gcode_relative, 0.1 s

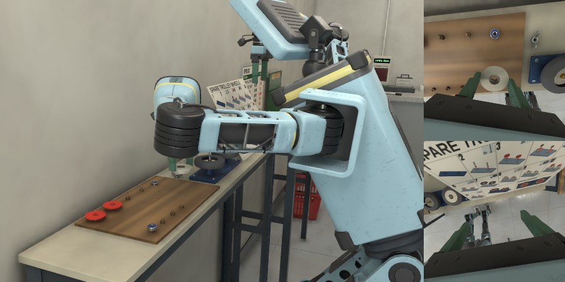R 365 -300 285, 0 0 -100, 0 -100 0, 110. L 443 203 79, 0 0 -100, -31 -95 0, 59. Base. Camera -41 1190 421, 36 -90 -24, -93 -38 2

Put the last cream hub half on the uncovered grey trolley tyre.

T2 G91 G1 X-1.6 Y-21.1 Z4.5 A-0.2 B-0.3 C-1.4 S48.6
